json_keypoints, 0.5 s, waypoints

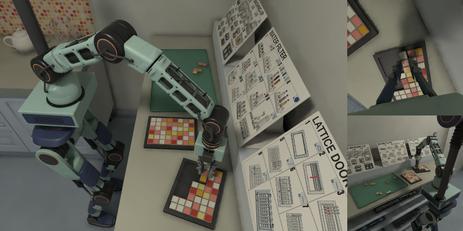R 609 -229 49, 0 0 -100, 96 -27 0, 24. Base. Camera 515 -697 835, -4 69 -73, 100 7 1
{"arm": {"points": [608.9, -228.1, 168.8, 587.8, -222.8, 48.8, 630.0, -234.7, 48.8]}, "base": [0.0, 0.0, 0.000]}

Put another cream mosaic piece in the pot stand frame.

{"arm": {"points": [607.0, -230.4, 163.8, 588.9, -225.9, 43.8, 625.1, -236.1, 43.9]}, "base": [-0.1, -0.2, 0.000]}
